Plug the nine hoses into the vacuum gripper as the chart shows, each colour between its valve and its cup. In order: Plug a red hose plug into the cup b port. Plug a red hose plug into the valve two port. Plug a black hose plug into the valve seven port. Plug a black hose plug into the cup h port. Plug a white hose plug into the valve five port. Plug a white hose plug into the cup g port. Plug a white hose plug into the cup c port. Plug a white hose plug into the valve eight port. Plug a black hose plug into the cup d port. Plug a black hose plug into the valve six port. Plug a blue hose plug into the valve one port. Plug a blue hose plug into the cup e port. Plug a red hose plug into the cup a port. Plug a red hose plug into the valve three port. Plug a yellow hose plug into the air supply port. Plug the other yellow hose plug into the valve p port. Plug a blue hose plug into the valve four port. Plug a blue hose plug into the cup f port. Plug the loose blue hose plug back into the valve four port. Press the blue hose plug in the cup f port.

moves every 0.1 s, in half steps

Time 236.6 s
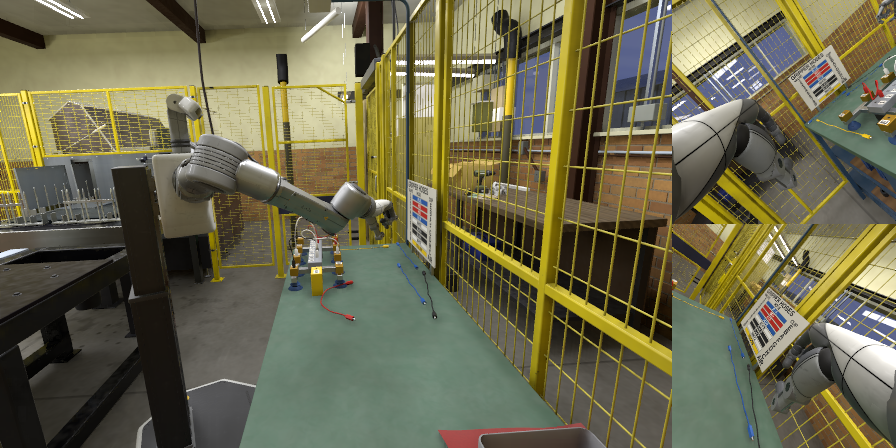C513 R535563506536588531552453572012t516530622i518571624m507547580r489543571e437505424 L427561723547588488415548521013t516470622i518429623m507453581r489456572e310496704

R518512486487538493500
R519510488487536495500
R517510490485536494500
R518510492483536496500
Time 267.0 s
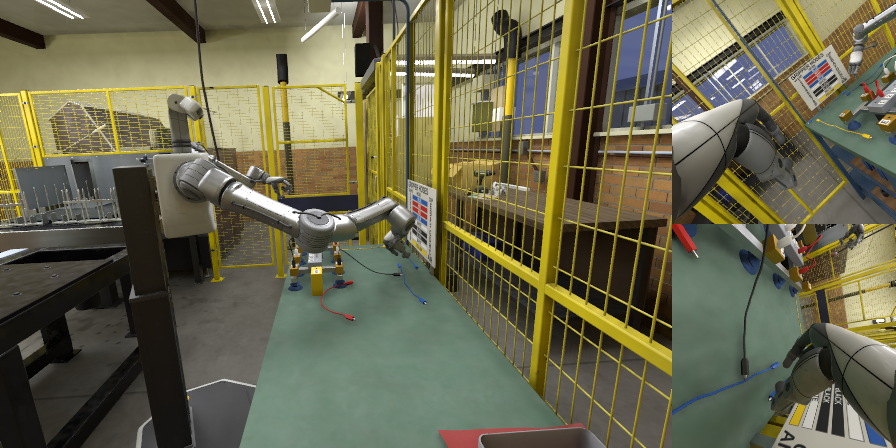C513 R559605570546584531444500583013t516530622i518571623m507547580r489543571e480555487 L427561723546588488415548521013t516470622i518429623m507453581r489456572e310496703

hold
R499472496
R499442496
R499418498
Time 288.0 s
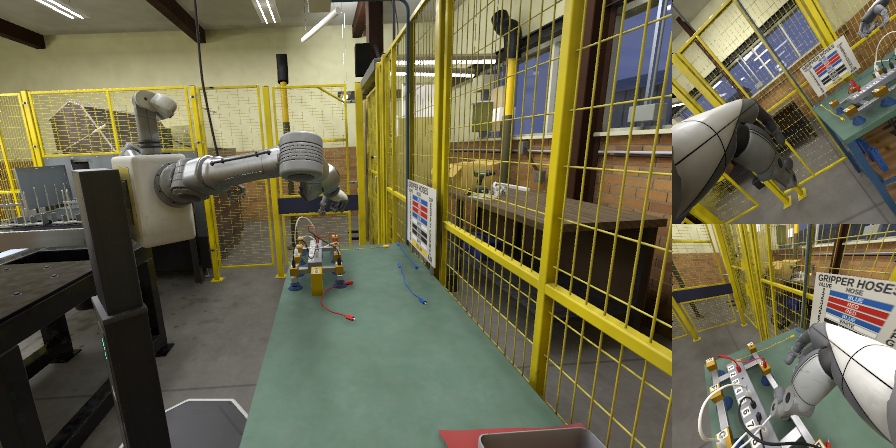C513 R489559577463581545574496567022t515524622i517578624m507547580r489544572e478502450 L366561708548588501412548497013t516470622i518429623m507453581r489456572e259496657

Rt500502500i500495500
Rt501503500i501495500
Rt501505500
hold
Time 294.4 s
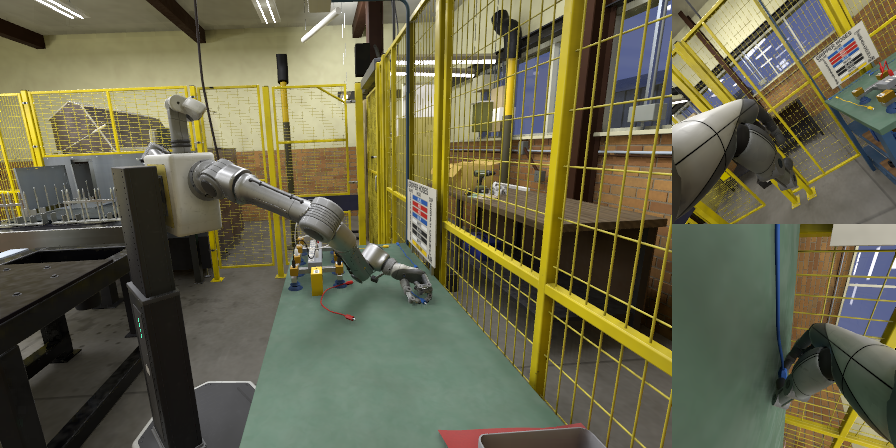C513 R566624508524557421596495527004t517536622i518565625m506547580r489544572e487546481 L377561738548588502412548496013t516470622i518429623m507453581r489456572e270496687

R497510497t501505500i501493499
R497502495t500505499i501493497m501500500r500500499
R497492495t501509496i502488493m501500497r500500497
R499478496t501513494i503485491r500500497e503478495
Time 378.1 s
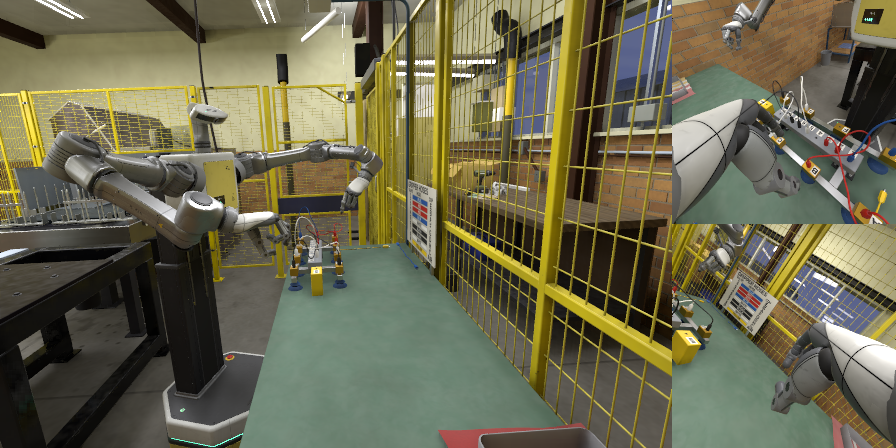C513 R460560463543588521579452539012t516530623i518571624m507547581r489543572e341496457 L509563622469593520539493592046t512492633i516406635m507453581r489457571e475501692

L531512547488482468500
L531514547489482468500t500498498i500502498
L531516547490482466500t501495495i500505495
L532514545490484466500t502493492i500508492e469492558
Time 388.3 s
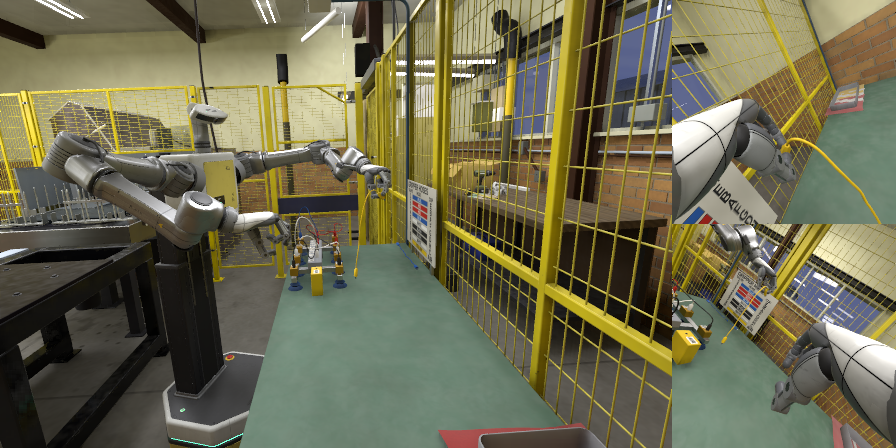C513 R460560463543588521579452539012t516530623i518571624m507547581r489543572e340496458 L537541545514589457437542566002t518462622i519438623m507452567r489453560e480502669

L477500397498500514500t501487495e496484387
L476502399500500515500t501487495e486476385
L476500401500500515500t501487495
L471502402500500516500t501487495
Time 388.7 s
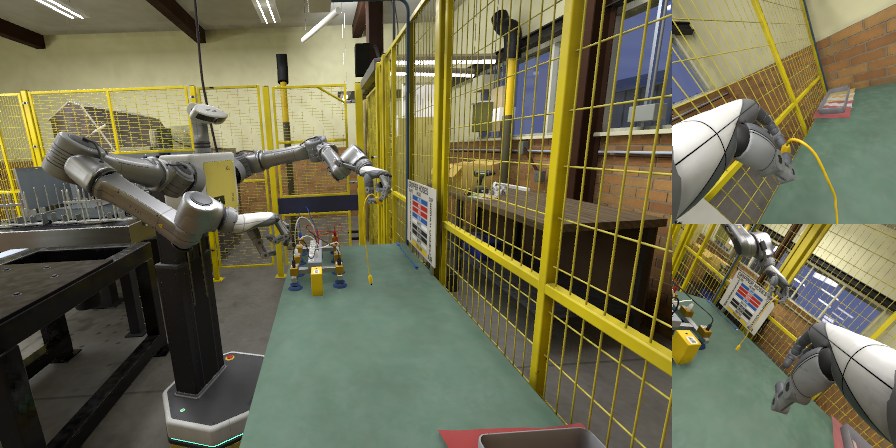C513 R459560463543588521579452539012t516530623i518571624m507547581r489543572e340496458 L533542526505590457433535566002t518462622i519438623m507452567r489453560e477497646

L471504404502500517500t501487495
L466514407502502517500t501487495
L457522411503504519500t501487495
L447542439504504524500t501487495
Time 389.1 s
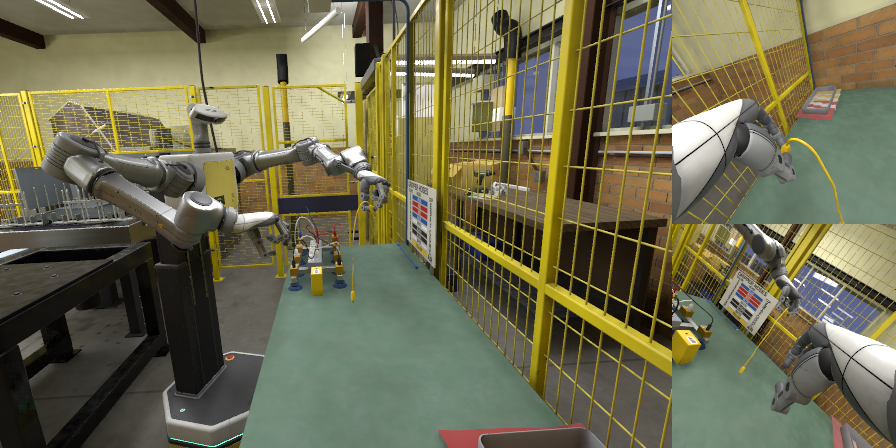C513 R459560463543588521579452539012t516530623i518571624m507547581r489543572e340496458 L523547503488590459430522568002t518462622i519438623m507452567r489453560e470500622

L439558478504506524500t501487495
L439568520503506519500t501487495e513524516
L442568549504506517500t501488496i502511495e524510543
L442566566504508517500t501487495i503512494e528512559
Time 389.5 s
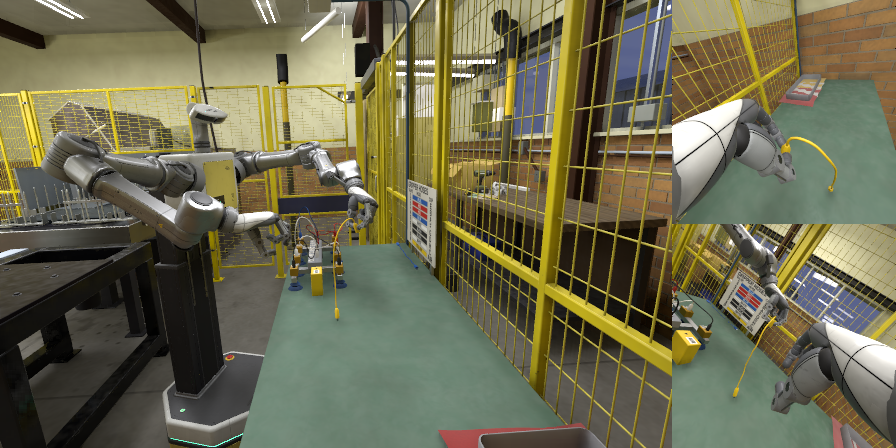C513 R460560463543588521579452539012t516530623i518571624m507547581r489543572e341496458 L511561507473589463431509572002t518462622i519438623m507452567r489453560e471504624

L443564570504508516500t501487495e527516563
L443560570504508516500t501487495e523514564
L440558571504508516500t501487495
L438554573504510516500t501487495
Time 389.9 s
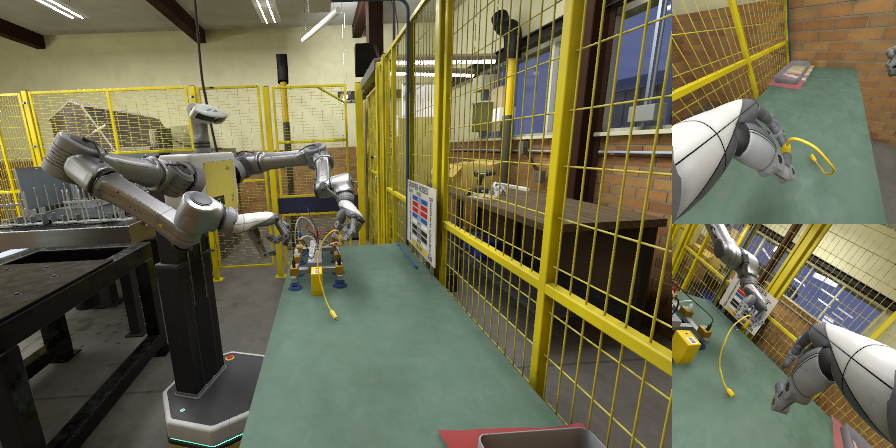C513 R459560463543588521579452539012t516530623i518571624m507547581r489543572e340496458 L498574521462586467434500575001t518462622i521438624m507452567r489453560e477505638

L435552576504510516500t501487495
L433546578505510514500t501487496e513516561
L433544578503508511500t501487496e510510556
L434544574502506509500t501487495i500513494e508520556
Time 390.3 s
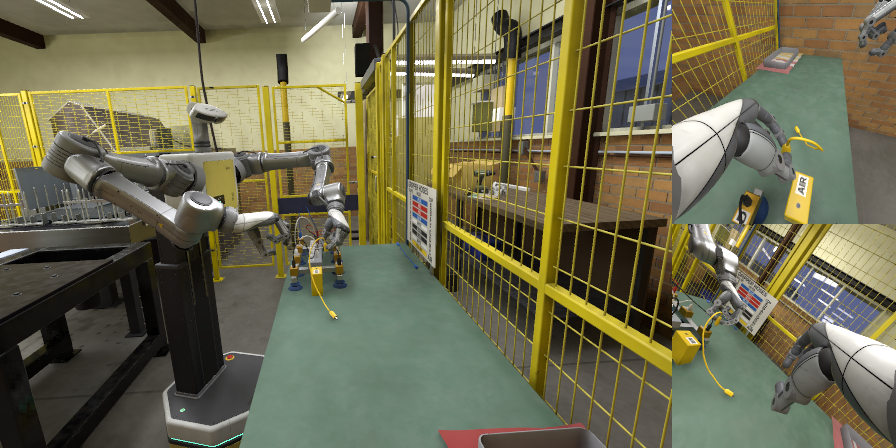C513 R459560463543588521579452539012t516530623i518571624m507547581r489543572e341496457 L485584536453584471439493579001t518462622i521438624m507452567r489453560e480508651

L437548571502506507500e507542560
L451550554e503548544
L472554530
L487544511t501489496i502511495
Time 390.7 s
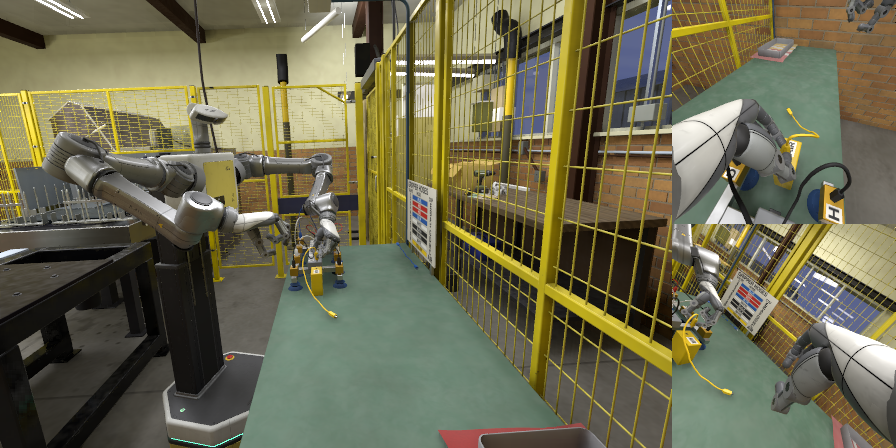C513 R459560464543588521579452539012t516530623i518571624m507547581r489543572e341497458 L477593545451583473441491580001t518462622i519438624m507452567r489453560e480518662

L496518501500500502500t501493498i501507497
L498502501500500502500t501495498i501505498
hold
Lt501494498
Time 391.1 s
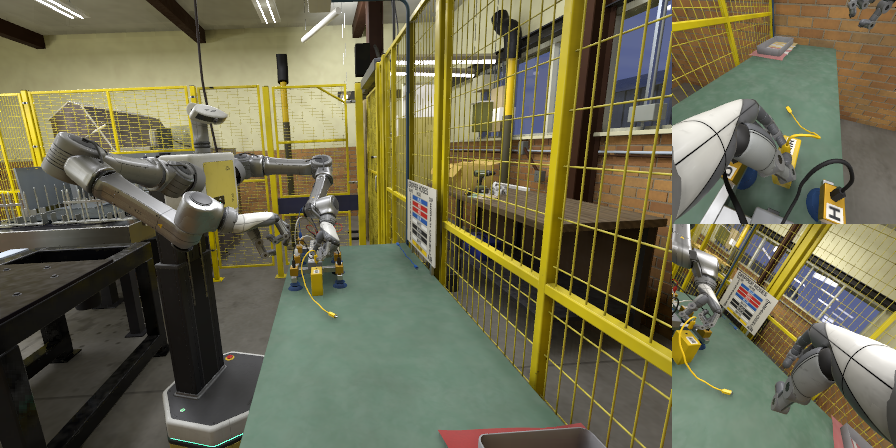C513 R459560463543588521579452539012t516530623i518571624m507547581r489543572e341497458 L476596544450582473441490580002t518463622i519437624m507452567r489453560e480520662

L497502505495504503500
L497506505488510507500
L499510504486510507500
L500510502t501492498i501507497
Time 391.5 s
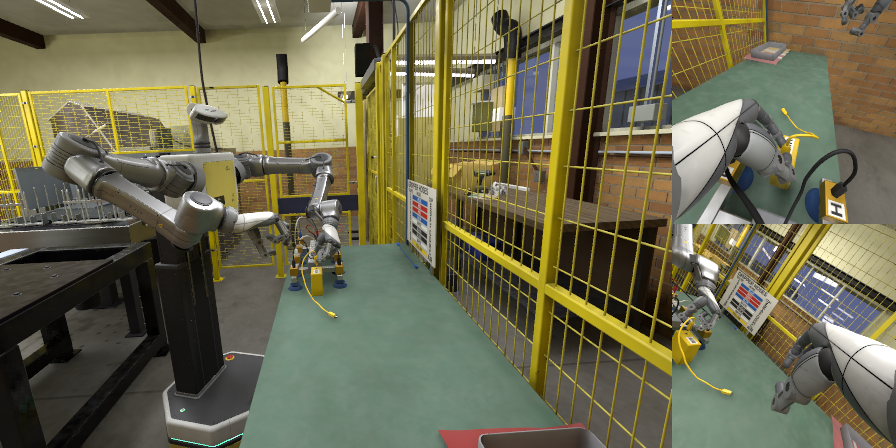C513 R460560463543588521579452539012t516530623i518571624m507547581r489543572e341497458 L477598545445578470446494584002t518463622i519437624m507452567r489453560e480518661

L495510503498502501500t501491497i501509496
L495510505t501493498i501507497
L495508503t501494498i501506498
L495508503
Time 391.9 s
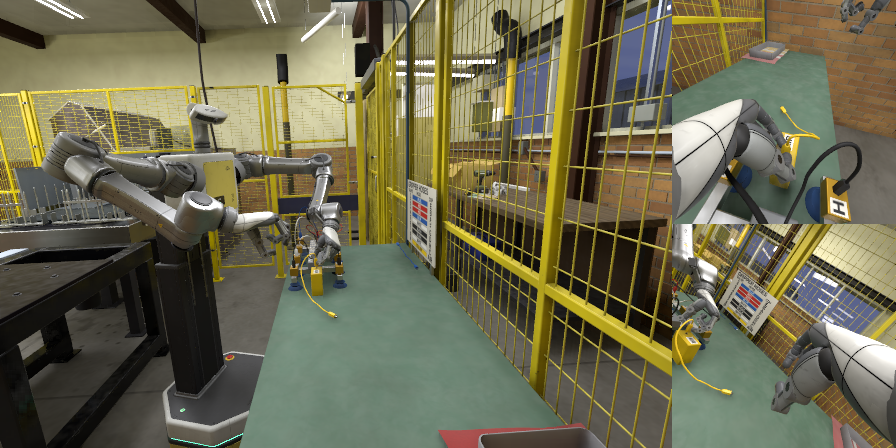C513 R459560463543588521579452539012t516530623i518571624m507547581r489543572e341497458 L476600545445578470446494584002t518462622i519437624m507452567r489453560e480518660

L497506503
Lt501493498i502507497
Lt501491497i502509496
L495504503t501490496i501510495
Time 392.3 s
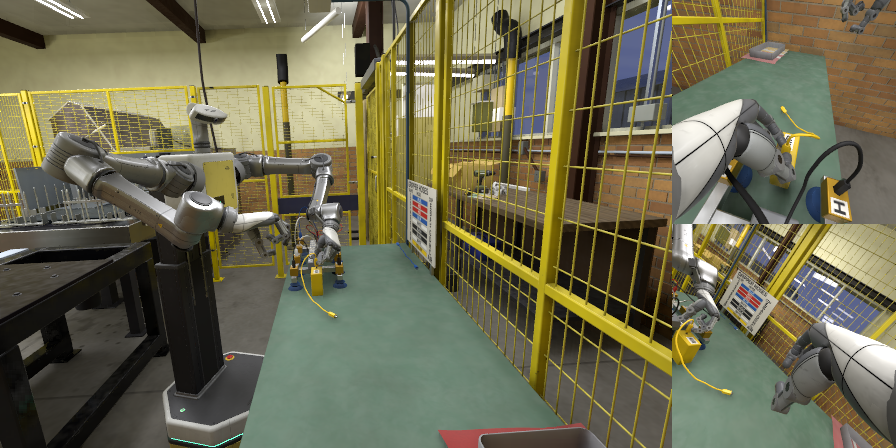C513 R459560463543588521579452539012t516530623i518571624m507547581r489543572e341497457 L476600545445578470446494584002t518462622i520437624m507452567r489453560e480519659

Lt501489496i501511495
Lt501487496i502512495
L495500503t501486495i502512494
L495496503t501486495
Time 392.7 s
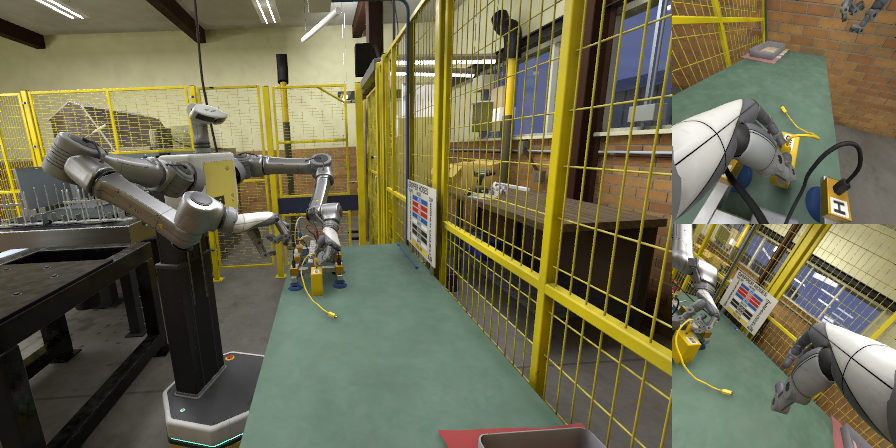C513 R459560463543588521579452539012t516530623i518571624m507547581r489543572e341497457 L476600545445578470446494584002t518463622i519438623m507452567r489453560e480519659

L495492503t501486495
L495486503t501488496i502510496
L495486503t501493498i501506498
Lt501494498i501505498
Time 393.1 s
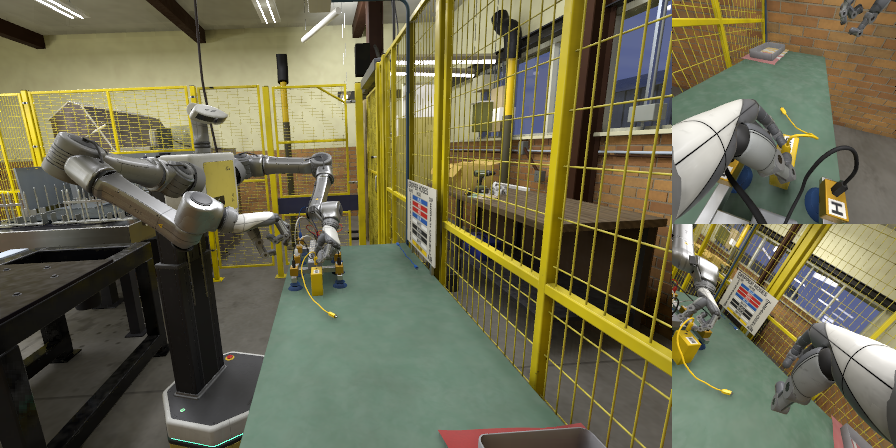C513 R459560463543588521579452539012t516530623i518571624m507547581r489543572e341497458 L476598545445578470446494584002t518463622i519437624m507452567r489453560e480518660

hold
hold
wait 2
L493496504
hold
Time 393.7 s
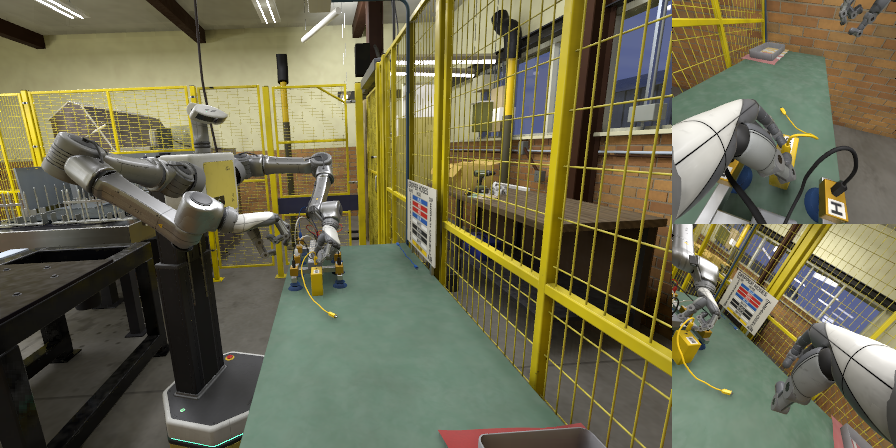C513 R459560463543588521579452539012t516530623i518571624m507547581r489543572e341497458 L476598545445578470446494584002t518463622i519437624m507452567r489453560e480518660

hold
hold
L498504501496504501500e501488482
L500508500494508500500e499484473
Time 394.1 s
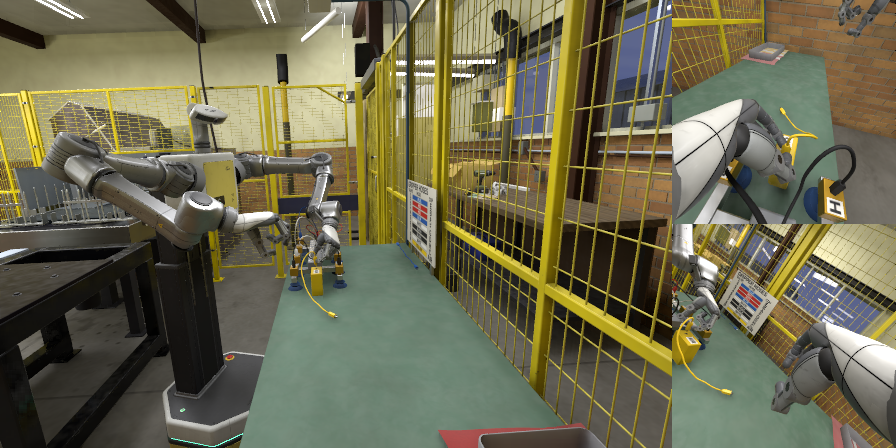C513 R459560463543588521579452539012t516530623i518571624m507547581r489543572e340497458 L476598545445578470446494584002t518463622i519437624m507452567r489453560e480517660

L498508500494506499500t501493498i501507497
L496508501t501492497i502508496
L497510505t501493498i501507497
L497506505t501494498i501506498
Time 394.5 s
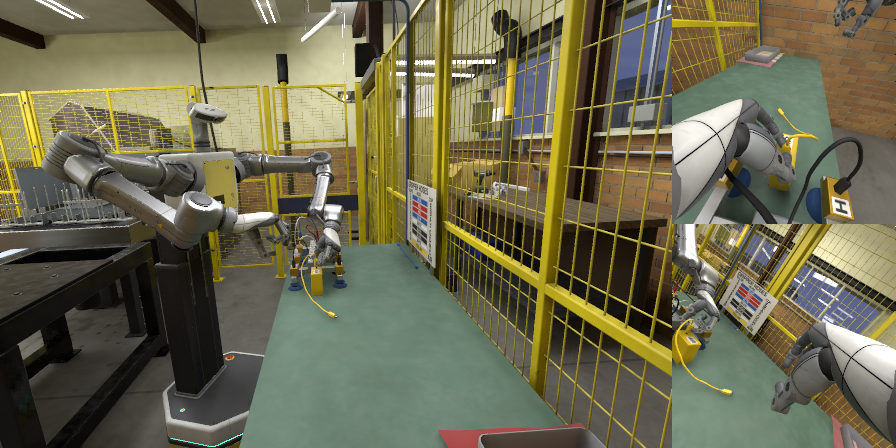C513 R459560463543588521579452539012t516530623i518571624m507547581r489543572e341496457 L476600544444577470450497586002t518462622i519437624m507452567r489453560e480516657

Li501506497
Lt501492498i501508497
Lt501491497i501509496
Lt501489496i501510495
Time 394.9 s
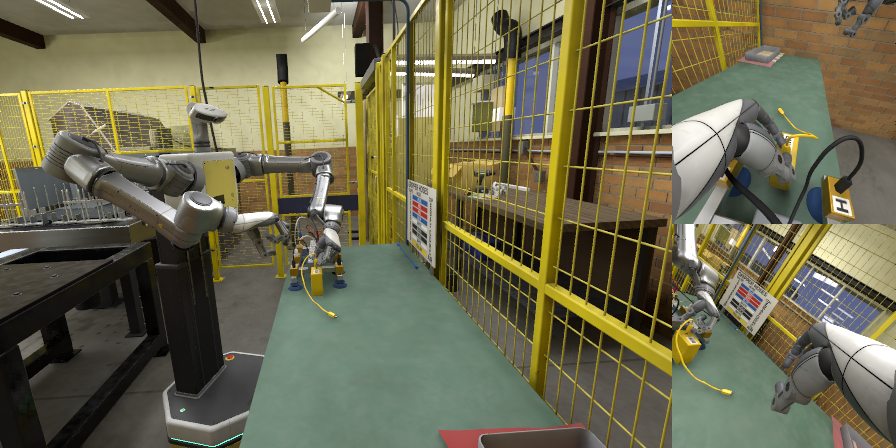C513 R459560463543588521579452539012t516530623i518571624m507547581r489543572e341496457 L476600545444577469449497586002t518462622i519438624m507452567r489453560e480516657

L495502503t502486494i503514493m500500501r500501500
L495504503t502479491i504519489
L495506503t502479491i504520489
L495510503t502479491
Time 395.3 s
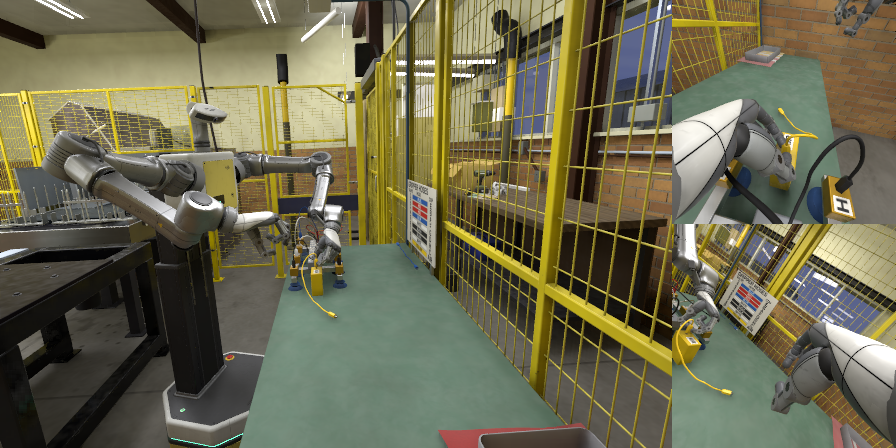C513 R459560463543588521579452539012t516530623i518571624m507547581r489543572e341496457 L477601545444577469449497586001t518462622i519438623m507452568r489454560e480517657

L495514503t503479491
L495514503t502478491
L493514502t502478491
L493514502t502479491
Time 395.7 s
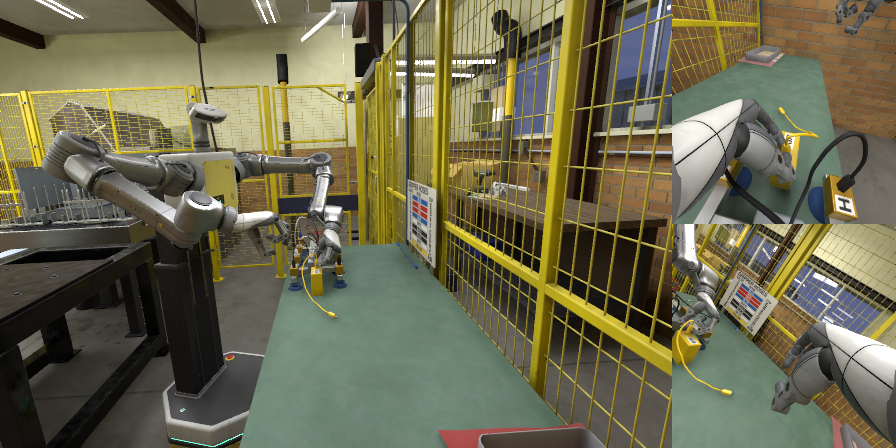C513 R459560463543588521579452539012t516530623i518571624m507547581r489543572e341496457 L477602545444577469449498586001t518462621i519438623m507451568r489454560e480518657

Lt502479491
Lt503478491
Lt503478491
Lt502483494i503515493
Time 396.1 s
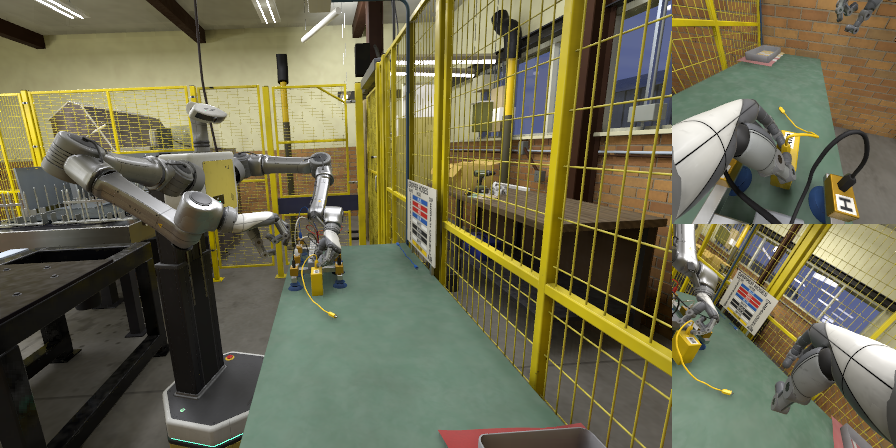C513 R459560463543588521579452539012t516530623i518571624m507547581r489543572e341496457 L477602545445577469449498586001t518462621i519438623m507451568r489454560e480518657

L493506502t501494498i501505498
L493500502t500501500i499500500
Li498499500
L493496502t500501500
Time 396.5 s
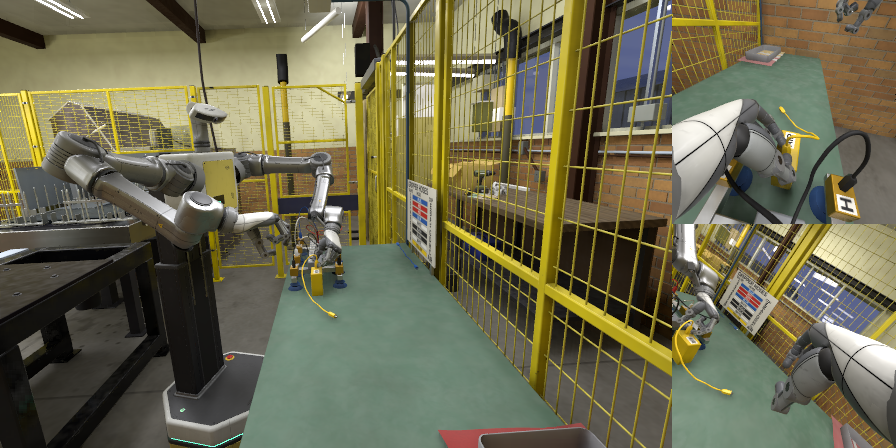C513 R459560463543588521579452539012t516530623i518571624m507547581r489543572e341496457 L477602545445578470449497586004t517464622i520437624m507451568r489454560e480517657

L502484509i499499500
L513466516t500502499i499497499
L521444522t499506500i499493500m500501503r500501503
L524424527t500502500i500497500m500501507r500502506
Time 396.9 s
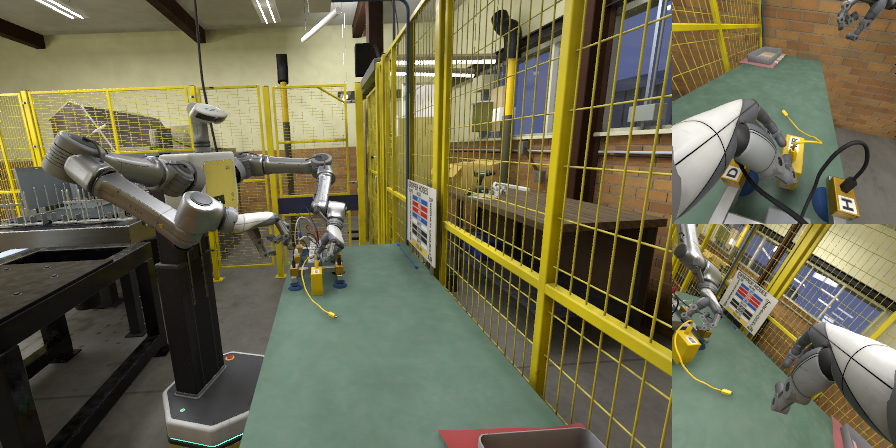C513 R460560463543588521579452539012t516530623i518571624m507547581r489543572e341496457 L480596547444577469449497586008t517467621i518433623m507452569r489454561e480518662

L520410528498500500500t499503501i499496500m500502508r500503507
L513402528496498499500t499505501i499494500m500500507r500501506e498450539
L509398531497496497500t499509500i499491500m500500505r500500505e495442542
L509400539497496497500t498511500i499490500e492444549
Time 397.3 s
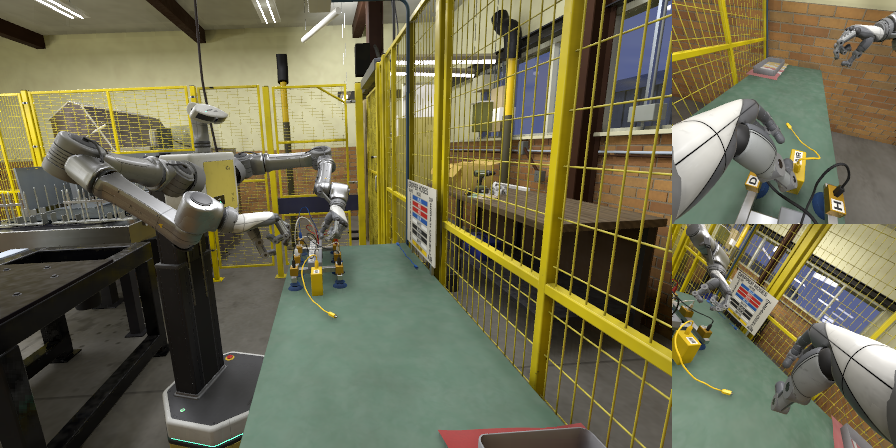C513 R459560463543588521579452539012t516530623i518571624m507547581r489543572e341496457 L484579552445577467448499585015t516471622i518427623m507453578r489457569e480507672

L511416561493494494500t498511503i499490502r500500502
L515432580490492491500t498510506i499489506
L518454598488490491500t497514509i500489508
L519470604488488489500t497512508i500494507
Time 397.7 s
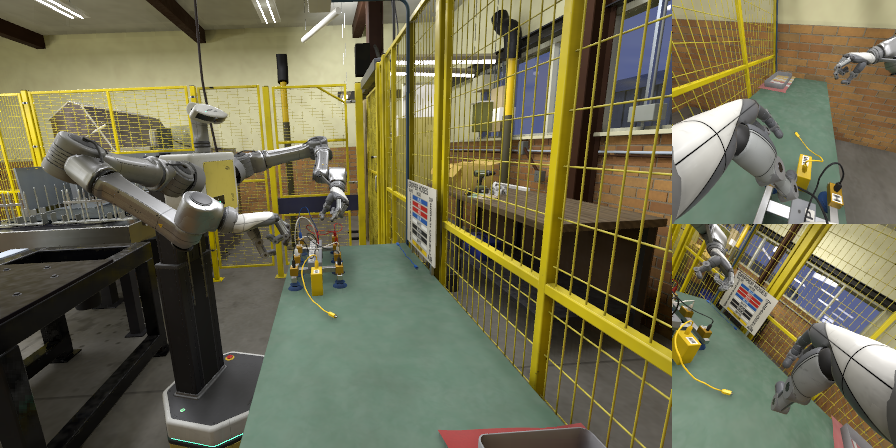C513 R459560463543588521579452539012t516530623i518571624m507547581r489543572e341496457 L488562567453578459443508582040t513488629i516411630m507453580r489456571e475496690

L518482606488488489500t499504504i500496505e461496606
L516488605489488487500e456520608
L516498605489488485500t500499500
L516502605489488485500t501497497i500502498
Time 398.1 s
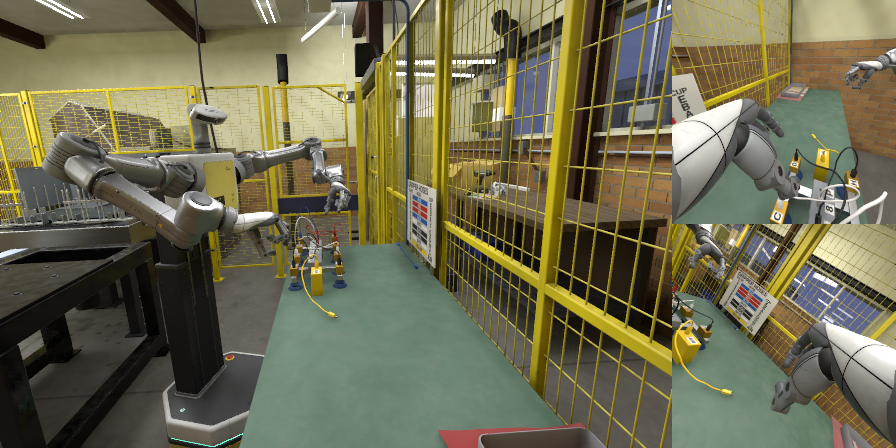C513 R459560463543588521579452539012t516530623i518571624m507547581r489543572e341497458 L493559589465579449437521575046t512492633i516407635m507453580r489456571e465499713

L516504605489488485500t502492492i500505494
L516504605490488483500t503489490i500508492
L516504605492490482500t502489493i500509492
L519502604494490482500t502491497i501509495
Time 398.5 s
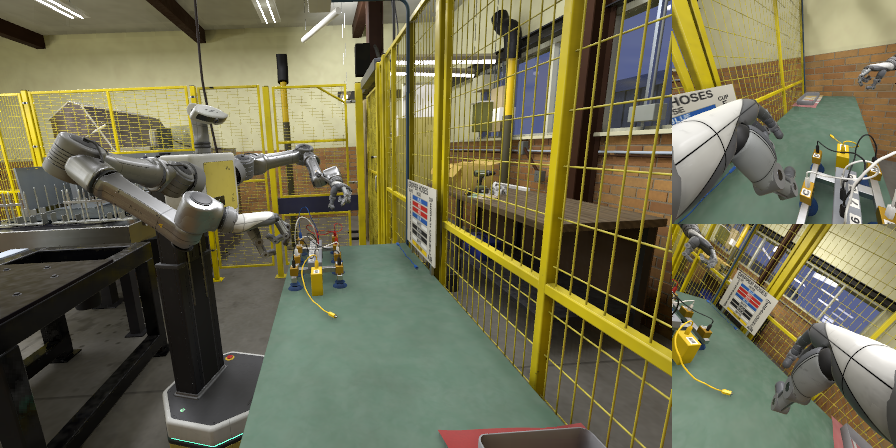C513 R459560463543588521579452539012t516530623i518571624m507547581r489543572e341497457 L498559611480579442434533568029t515480623i516417626m507453580r489456571e451505732

L519502604494490482500t501494499i501509498
L519504604497490481500
L519504604499492479500t500498500i500506500
L519502602501492480500t500497500i500504500
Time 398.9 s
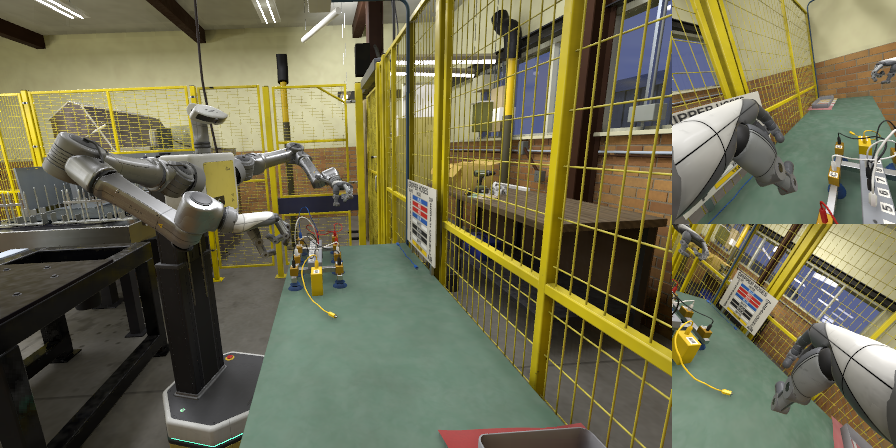C513 R459560463543588521579452539012t516530623i518571624m507547581r489543572e341497457 L503560633496579439436544562019t516475622i517426624m507453580r489456571e438502743

L520502600504494478500
L518502600507494479500t500499499i500502499
L518500600509494480500t500496499i501505498r500500499
L519500602511496482500t500498500i500501500r500501500
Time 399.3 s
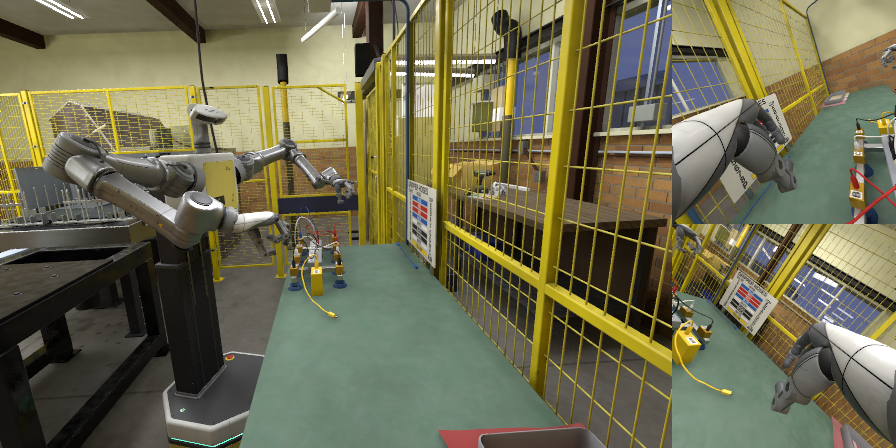C513 R459560463543588521579452539012t516530623i518571624m507547581r489543572e341497457 L508560651510581442439551561015t516472622i518429623m507453580r489456571e427497748

L521502602513498483500t500499500i500501500r500501500
L523502603515500483500t500499501i500498501r500500501
L524500601516500486500t500499500
L522500601518500486500
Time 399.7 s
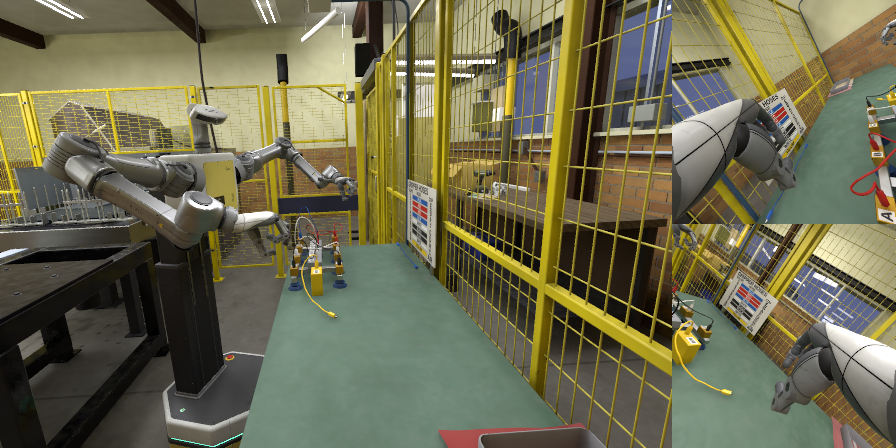C513 R460560463543588521579452539012t516530623i518571624m507547581r489543572e341497457 L514560676522585452446552566012t516470622i518429624m507453580r489457572e420494751

L518500589517500490500
L516500574514500493500
L508498541507500496500
L502500515
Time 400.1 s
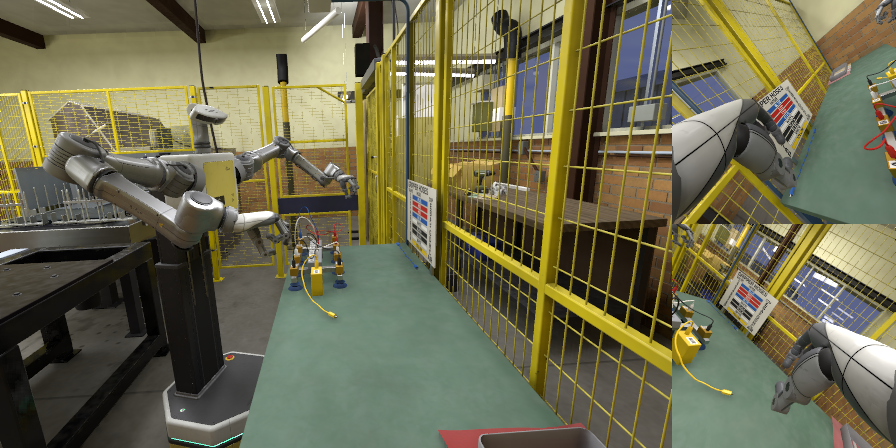C513 R459560464543588521579452539012t516530623i518571624m507547581r489543572e341497457 L517561691527588460449548571012t516469622i518429624m507453580r489457572e417493752

hold
hold
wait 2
L498498500
L500498498
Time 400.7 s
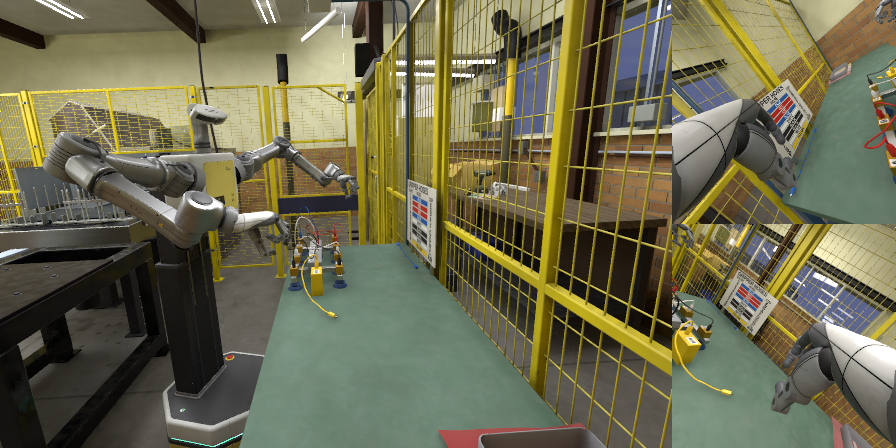C513 R460560464543588521579452539012t516530623i518571624m507547581r489543572e341497457 L518561691527588460449548571012t516469622i518429624m507453580r489457572e417494752

hold
hold
hold
hold
R500510502498500501500
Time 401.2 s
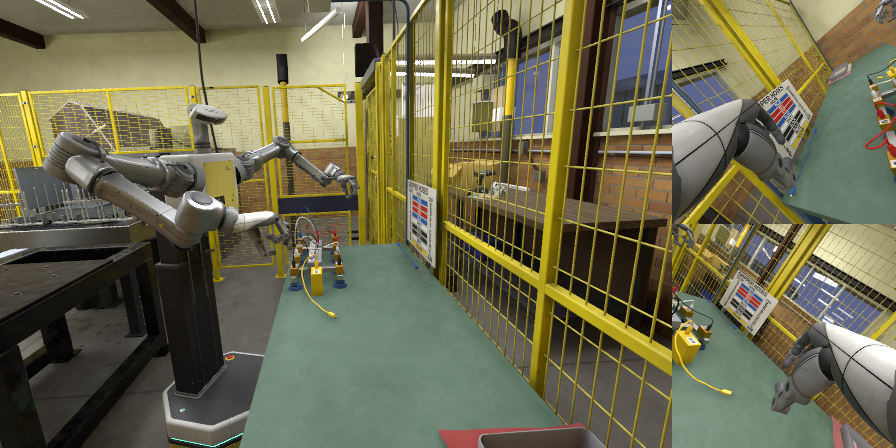C513 R460560464543588521579452539012t516530623i518571624m507547581r489543572e341497457 L518561691527588460449548571012t516469622i518429624m507453580r489457572e418494752

R508536508491500504500
R519570515479500509500 L498498500
R528602521468500512500
R536624530458500512500
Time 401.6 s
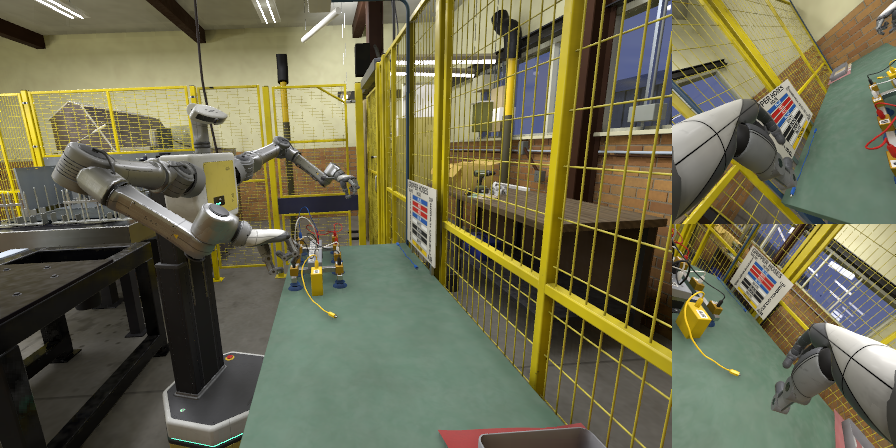C513 R463574466538592509581463545012t516530623i518571624m507547581r489543572e346503456 L518561691527588460449548571012t516469622i518429624m507453580r489457572e418494752

R540632539449498508500
R545624549441496504500
R551608558437492496500
R554582570437490488500e587572508
